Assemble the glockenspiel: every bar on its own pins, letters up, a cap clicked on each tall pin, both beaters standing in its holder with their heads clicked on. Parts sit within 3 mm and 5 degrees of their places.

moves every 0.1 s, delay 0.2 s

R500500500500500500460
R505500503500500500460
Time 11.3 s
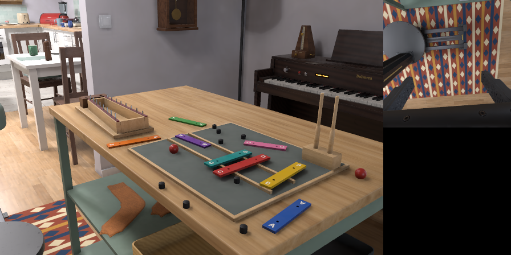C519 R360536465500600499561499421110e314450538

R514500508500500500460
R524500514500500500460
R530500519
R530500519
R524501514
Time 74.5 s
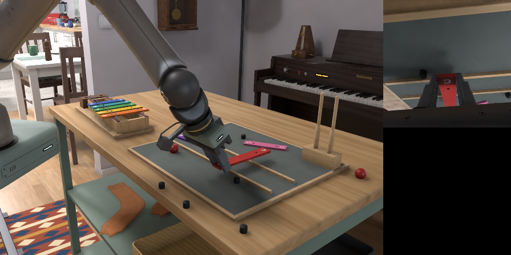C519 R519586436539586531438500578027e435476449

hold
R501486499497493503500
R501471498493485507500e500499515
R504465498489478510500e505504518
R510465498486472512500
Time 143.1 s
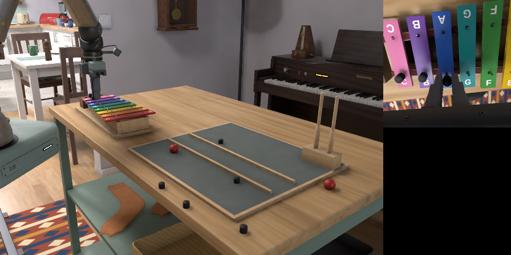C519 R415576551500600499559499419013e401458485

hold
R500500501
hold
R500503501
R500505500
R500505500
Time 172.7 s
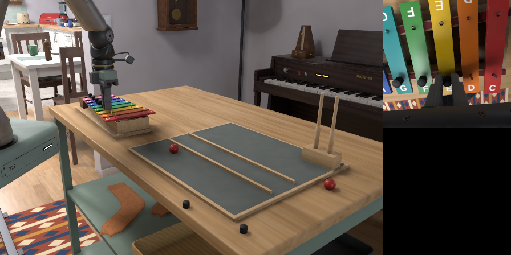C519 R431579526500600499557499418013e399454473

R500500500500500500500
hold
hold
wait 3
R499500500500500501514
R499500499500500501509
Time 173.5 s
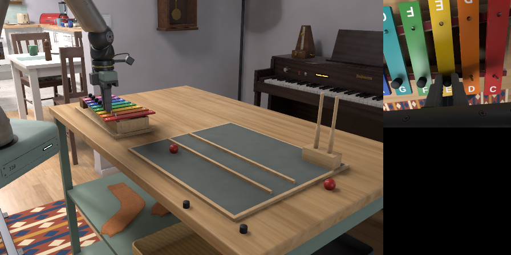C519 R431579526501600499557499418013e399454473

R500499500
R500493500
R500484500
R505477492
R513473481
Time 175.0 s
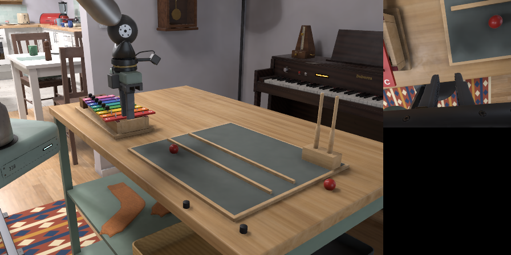C519 R460573475500600500558500418024e397452455

R531513446
R531514447
R530513446
R529510443
R529509442
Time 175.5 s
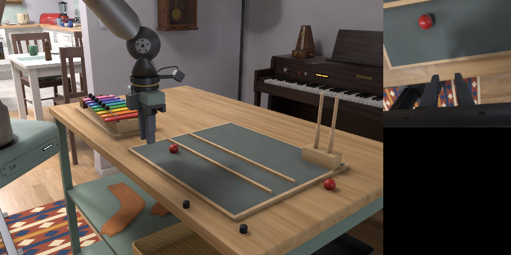C519 R478579445500600500558500418024e411459443

R529509445
R530509448
R530508450
R525508457
R517508468
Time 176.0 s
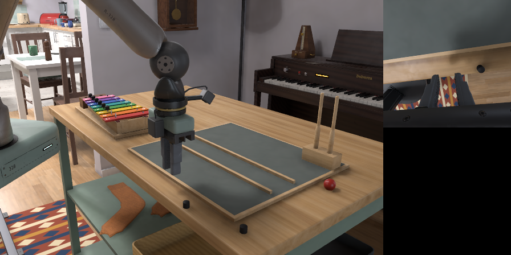C519 R494584415500600500558500418024e423471428

R510505482
R504502493
hold
hold
R500508499499500500500
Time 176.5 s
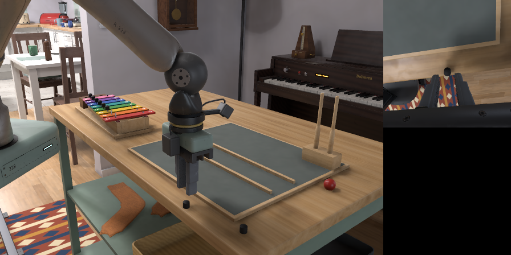C519 R499587405500600500558500418024e427477423

R499516498
R499519499
R500517499
R500512500
R500506501500500500476
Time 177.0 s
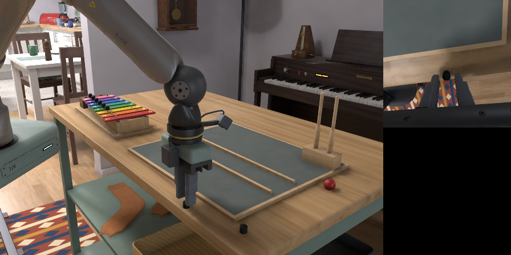C519 R499594405500600499558499418024e430480422

R500503502
hold
hold
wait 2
R500493501
R499485504
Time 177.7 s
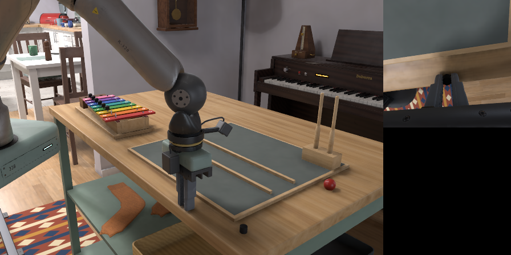C519 R499596405500600499558499418013e430481422

R492479515
R485478528
R478481541
R473486551
R469489556
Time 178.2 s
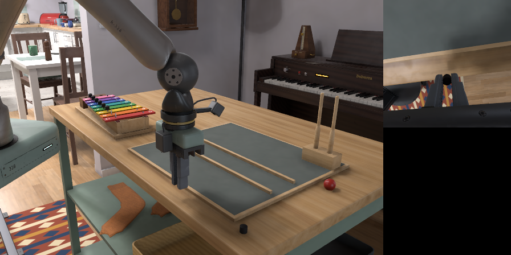C519 R493586417500600499557499418013e423471429

R468491556
R469492555
R471492555
R471492556
R469492558
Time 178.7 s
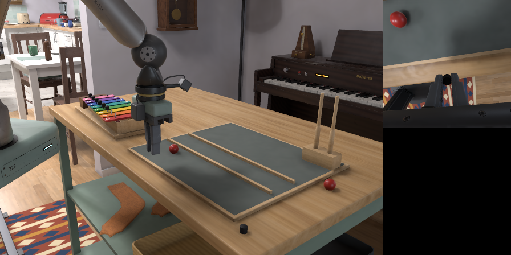C519 R475581448500600498557499418013e411459445

R469493557
R469493556
R469492557
R468491557
R468491555
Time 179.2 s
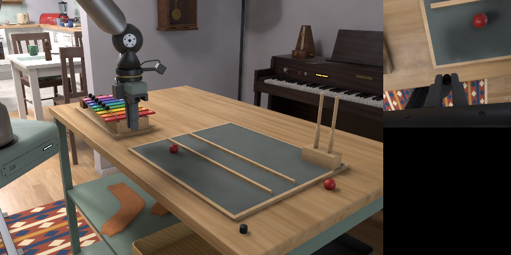C519 R458576480500600498557499418013e399453458

R468493554
R468495554
R470498552
R477503540
R486507527
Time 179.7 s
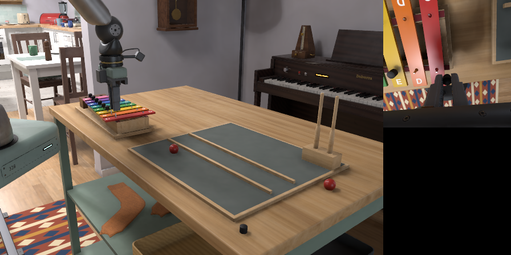C519 R439573510500600498557498418013e392451466

R494506513
R498502504
R500500500501500500500
hold
hold
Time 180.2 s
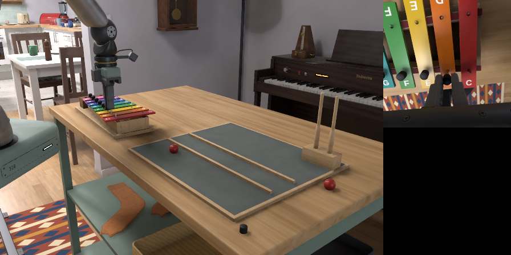C519 R435575517500600499557499418013e394452469

R500500500
R500501500
R501502500
R501504500
R501505501
R500505501
R500504501
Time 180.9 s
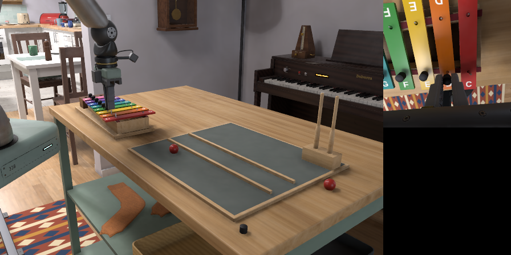C519 R436576517500600499558500418013e396452469

R500505500
R500507500
R500507500
R500505500
hold
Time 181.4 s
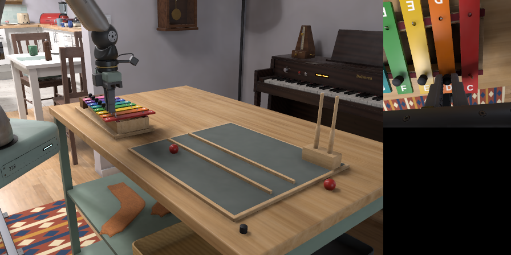C519 R436579517500600499557499418013e397453470

R500500500
hold
hold
hold
hold
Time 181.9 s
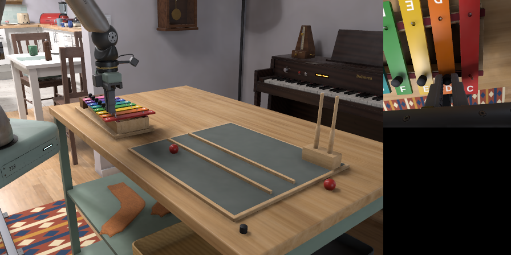C519 R436579517500600499558499418013e397453470

hold
R499500501500500500514
R499500501500500500509
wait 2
R500498500
R501491500
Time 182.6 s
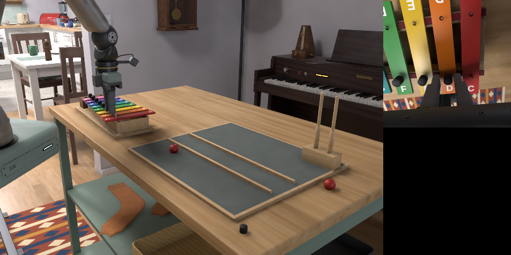C519 R436579517500600499558499418022e397453470

R504484496
R512483482
R521487468500500500505
R530494456
R535501450500500500497
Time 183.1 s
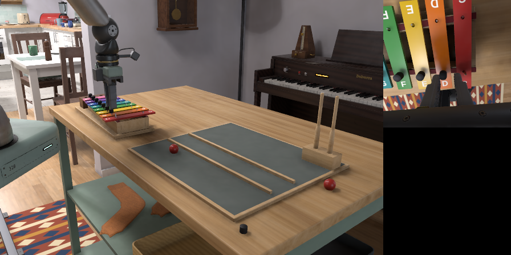C519 R440573512500600499558499418023e392451466

R535504448
R533504447
R534505446
R535506446
R536507444
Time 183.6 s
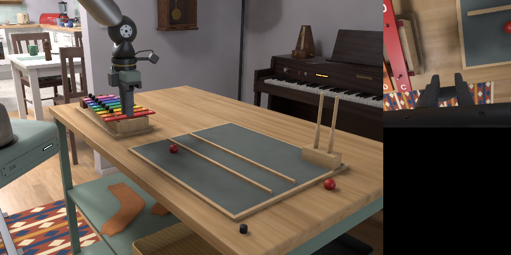C519 R459573484500600500558500418024e399453458

R535507443
R534507445
R534506448
R536506448
R537506447
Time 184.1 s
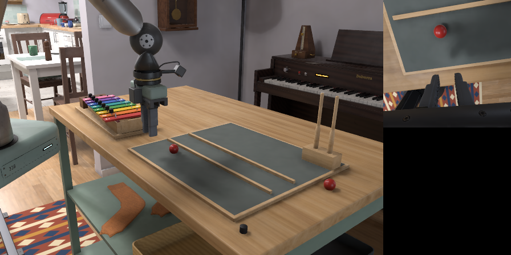C519 R479577453500600500558500418024e412459446

R535507447
R534507447
R535508447
R536509447
R536508449
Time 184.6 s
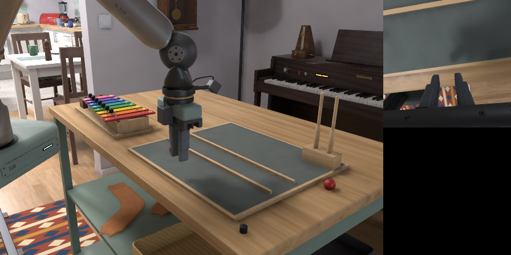C519 R499580424500600500558500418024e426472432

R536507450
R536508450
R534510451
R527508460
R519505473
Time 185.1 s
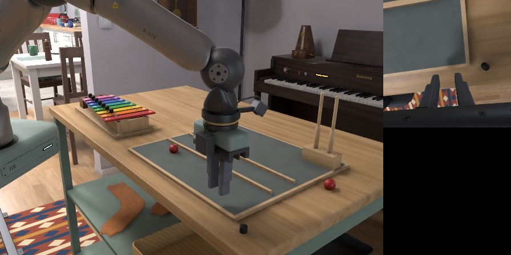C519 R519585395499600500557500418024e440496418

R509502487
hold
hold
hold
R502507499
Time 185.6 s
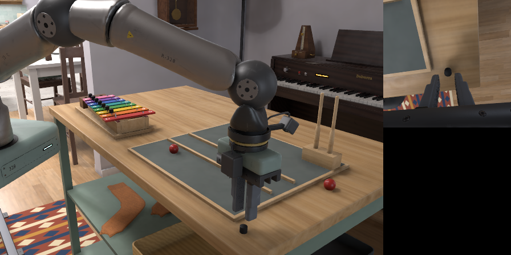C519 R526587385500600500557500418024e444505416

R502515499499500500500
R501518499
R499516499
R499511499
R499507500500500500476
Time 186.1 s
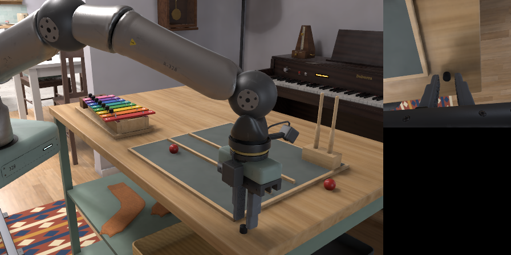C519 R526593385500600499557499418024e445508415

hold
hold
hold
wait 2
R501494500
R500487502
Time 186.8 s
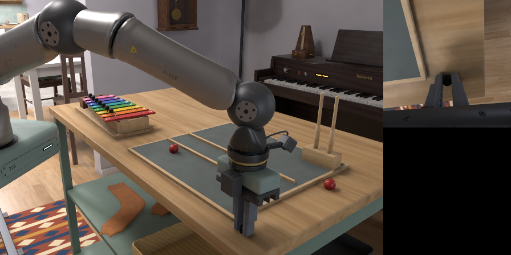C519 R526596385500600499557499418013e445509415

R492482512
R483480524
R474482538
R469486548
R467490552
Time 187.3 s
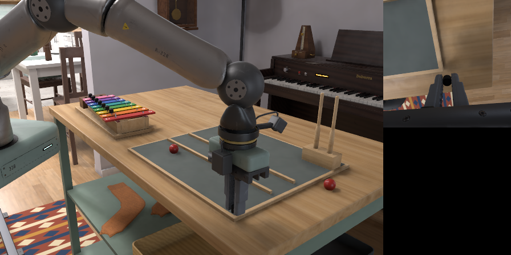C519 R519587395500600498557498418013e439493420

R467493552
R467494552
R468494552
R468494551
R467493551
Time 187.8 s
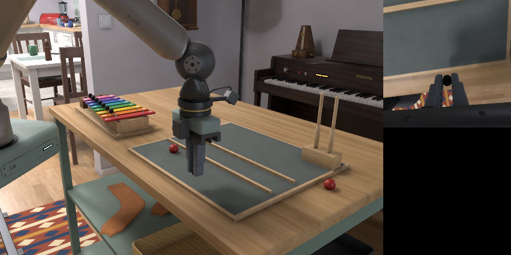C519 R500583424500600498557498418013e427472434

R466493550
R466493550
R465493550
R464493552
R464493554
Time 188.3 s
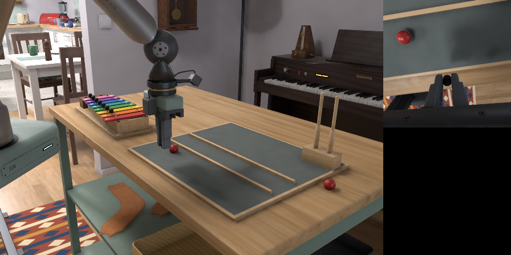C519 R481579452500600498557498418013e413460447

R465493554
R467493553
R468493553
R467494553
R465495552501500500500
